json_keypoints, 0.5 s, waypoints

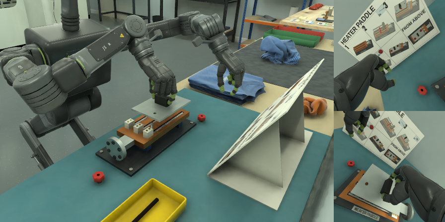R 510 11 993, 1 0 -100, 100 5 1, 29, tips 15 16 124, 15 75 125, 6 45 63, -10 42 56, -22 42 50. L 622 227 981, 0 0 -100, -100 1 0, 12, tips 16 -27 124, 15 -66 125, 6 -43 74, -10 -40 66, -21 -39 60. Base. Camera 991 -547 1375, -55 67 -50, 76 65 2
{"right": {"points": [509.1, 11.1, 1113.0, 485.3, 9.8, 992.8, 534.3, 12.4, 993.1], "thumb": [15.3, 15.7, 124.2], "index": [15.4, 75.1, 125.0], "middle": [6.0, 44.7, 62.9], "ring": [-10.4, 42.3, 55.7], "little": [-21.9, 41.8, 50.4]}, "left": {"points": [622.6, 227.0, 1101.5, 606.3, 226.9, 981.5, 638.6, 226.5, 981.5], "thumb": [15.5, -27.3, 124.3], "index": [15.4, -66.4, 125.3], "middle": [6.2, -42.9, 73.7], "ring": [-10.2, -40.2, 65.9], "little": [-21.3, -38.9, 59.8]}, "base": [0.0, 0.0, 0.000]}

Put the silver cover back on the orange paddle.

{"right": {"points": [495.3, 14.8, 1087.8, 477.9, 13.6, 967.9, 511.7, 15.4, 967.7], "thumb": [16.4, 34.5, 121.0], "index": [17.2, 57.3, 121.4], "middle": [6.0, 44.5, 63.3], "ring": [-9.7, 41.6, 56.1], "little": [-21.4, 41.8, 50.3]}, "left": {"points": [622.0, 226.3, 1102.0, 606.3, 226.8, 982.0, 638.3, 226.6, 982.0], "thumb": [15.4, -27.5, 124.3], "index": [15.3, -65.9, 125.3], "middle": [6.2, -43.1, 74.0], "ring": [-10.2, -40.3, 65.3], "little": [-21.0, -38.8, 59.8]}, "base": [-0.1, 0.1, 0.000]}
